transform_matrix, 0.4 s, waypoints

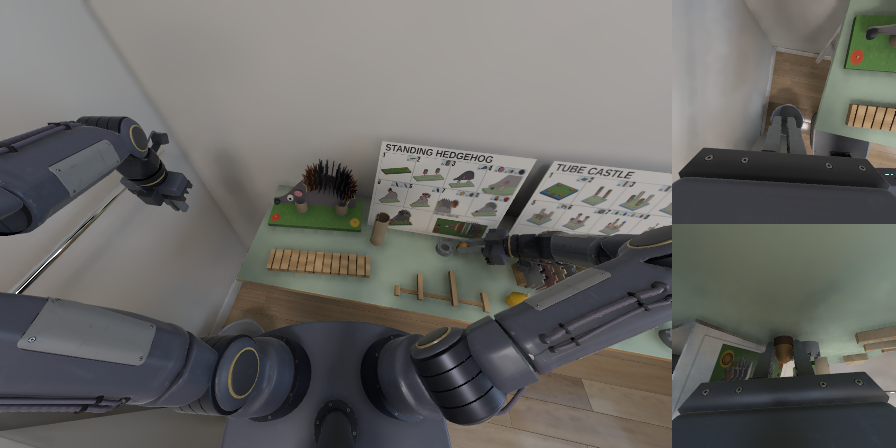R 423 -432 18, 38 64 -67, -86 51 1, 24. L 416 399 240, 16 12 -98, -8 -99 -14, 7. Base. Head 0 54. Camera 45 -1 682, 58 0 -81, 0 -100 0
right matrix: -0.345 -0.859 0.378 0.423 -0.570 0.512 0.643 -0.432 -0.746 0.006 -0.666 0.018; gripper: 0.024
left matrix: 0.984 -0.083 0.159 0.416 -0.103 -0.987 0.123 0.399 0.147 -0.137 -0.980 0.240; gripper: 0.007
base: 0.000 0.000 0.000
head: -0.002 0.951

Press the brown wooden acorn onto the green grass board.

right matrix: -0.335 -0.861 0.383 0.413 -0.573 0.508 0.642 -0.422 -0.748 -0.005 -0.664 0.048; gripper: 0.000
left gripper: 0.009
head: -0.003 0.950
